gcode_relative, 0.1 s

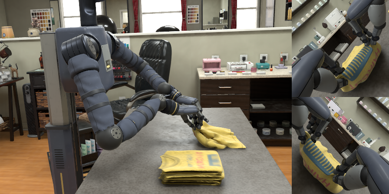R 505 6 90, 42 12 -90, 82 38 44, 0, tips 16 35 125, 22 49 125, 6 49 126, -12 47 121, -27 88 110. L 508 125 86, 41 -16 -90, -78 46 -43, 3, tips 16 -34 126, 25 -51 126, 4 -53 127, -13 -48 122, -27 -49 109. Base. Camera 444 -1344 543, -12 97 -23, 99 11 -4

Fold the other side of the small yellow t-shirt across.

T1 G91 G1 X-7.3 Y0.5 Z-4.3 A0.0 B-0.6 C0.0 S0.4
T2 G91 G1 X-7.4 Y0.2 Z-3.7 A0.0 B-0.6 C0.1 S0.0
